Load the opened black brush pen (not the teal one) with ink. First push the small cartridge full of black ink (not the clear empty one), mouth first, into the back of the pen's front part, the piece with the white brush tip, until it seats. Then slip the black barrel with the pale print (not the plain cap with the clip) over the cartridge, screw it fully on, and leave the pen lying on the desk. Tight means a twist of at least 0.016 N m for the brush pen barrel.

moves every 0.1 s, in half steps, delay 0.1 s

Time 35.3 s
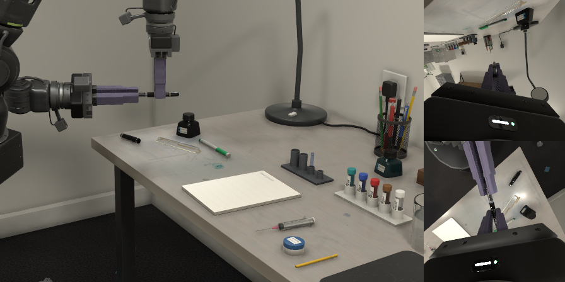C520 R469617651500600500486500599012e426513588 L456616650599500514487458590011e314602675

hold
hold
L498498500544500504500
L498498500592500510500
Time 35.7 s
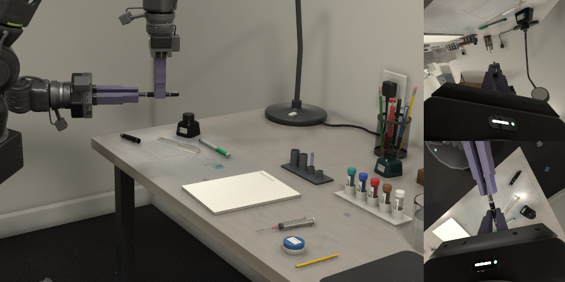C520 R469617651500600500486500599012e426513588 L456616650599500514488453588010e314601676

L498498500605500513500
L498498500605500513500
L498498500605498513500
L496498499605498513500
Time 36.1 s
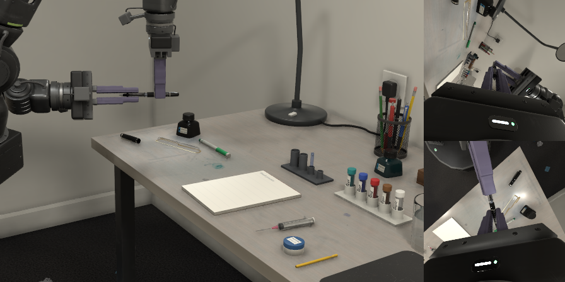C520 R469617651500600500486500599012e426513588 L456616650599500514496404526010e321581676

L496498499605500515500
L498498500605500515500
L498498500605500513500
L498498500605500513500
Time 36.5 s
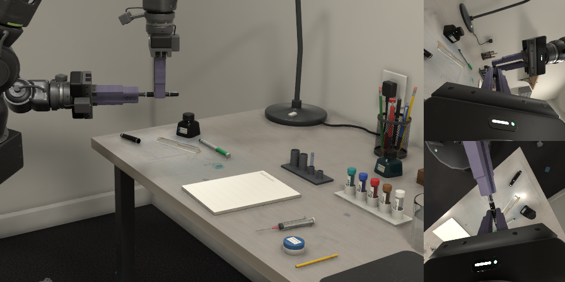C520 R469617651500600500486500599012e426513588 L456616650599500514507416447010e330562669

L498498500605498513500
L496498499605498513500
L496498499605500515500
L496498499605500515500
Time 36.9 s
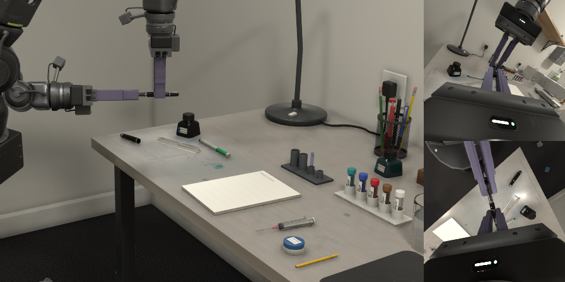C520 R469617651500600500486500599012e426513588 L456616650599500514514483403010e338550658

L496500499605500513500
L498500500605500513500
L498498500605498513500
L496498497605498513500e523486451
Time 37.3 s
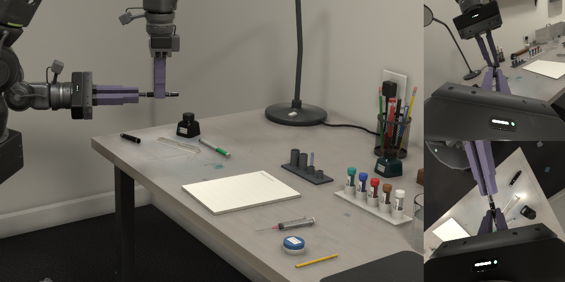C520 R469617651500600500486500599012e426513588 L456616650599500514511561422010e346543645

L496498499605500513500e511494475
L496498499605500515500e503498492
L496498499605500513500e501498496
L496500497605500513500e500502502
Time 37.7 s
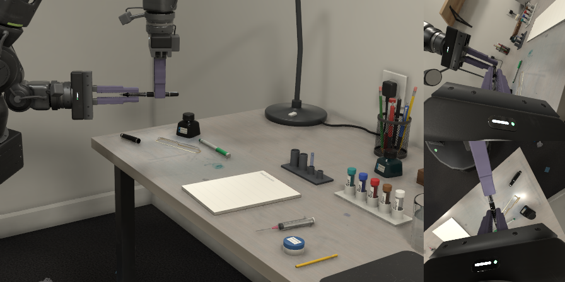C520 R469617651500600500486500599012e426513588 L456615650599500514501600491010e349541638

L496500497605498513500e497502506
L496498499605498513500e503498496
L496498499605500515500e507496483
L496500499599500514507e504498487
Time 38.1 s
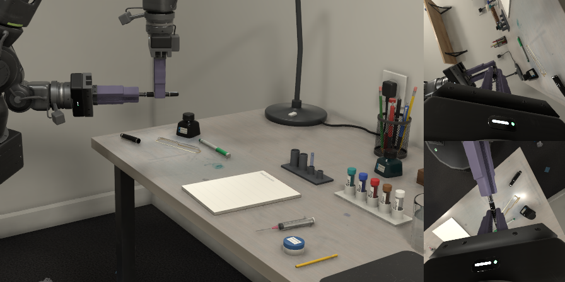C520 R469617651500600500486500599012e426513588 L457615650599500514490574567010e349541638

L496500497564500507500e503502496
L496498499524498502500
L494500499506498501500
L496500497
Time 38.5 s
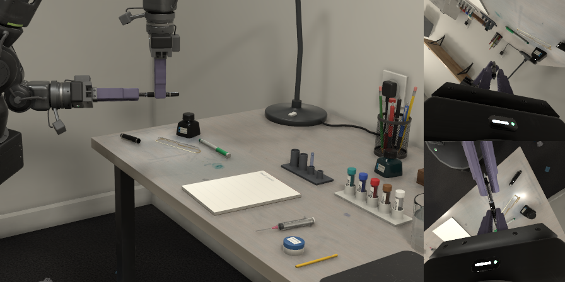C520 R469617651500600500486500599012e426513588 L456615650599500515487541590017e350540636

hold
hold
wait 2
L498498498454500494500
L498498498409500488500
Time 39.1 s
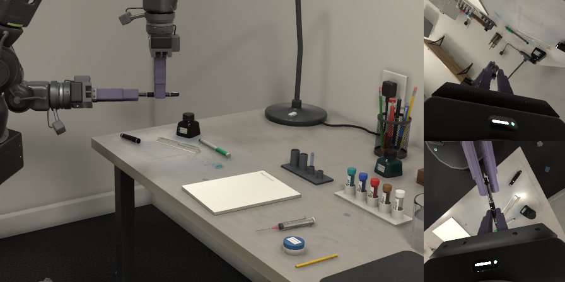C520 R469617651500600500486500599012e426513588 L456616650599500515487546588017e350540635

L498498500395500485500
L498498498395502485500
L498498500395502485500
L496498499395500485500e464538565
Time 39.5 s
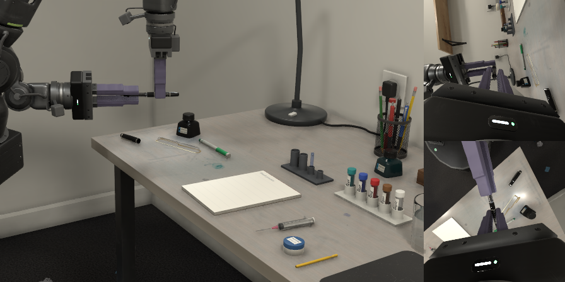C520 R469617651500600500486500599012e426513588 L456616650599500515496596527017e344545649

L496496497395500485500
L498498498395502485500
L498498498395502485500
L496498499395500485500
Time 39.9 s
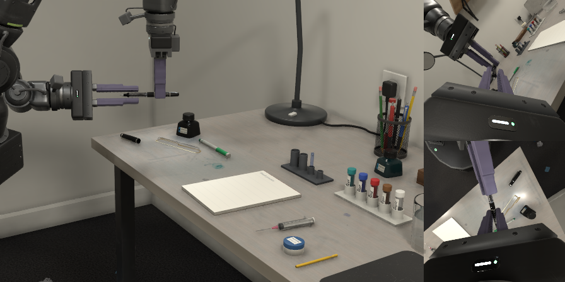C520 R469617651500600500486500599012e426513588 L456616650599500515507585448017e336554662

L496498499395500485500e459570549
L498498498395502485500
L498498500395502485500
L498498500395500485500e458586529
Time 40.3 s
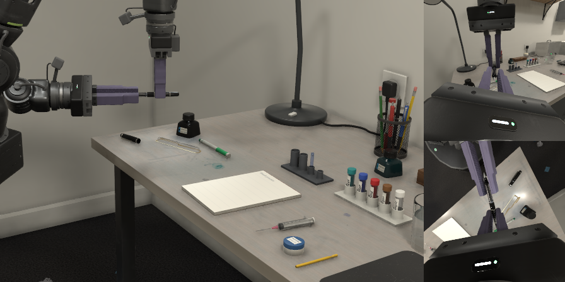C520 R469617651500600500486500599012e426513588 L456616650599501515514518403017e327568672

L496498497395500485500
L496498497395500485500
L498496498395500485500e463602503
L498498500395500485500
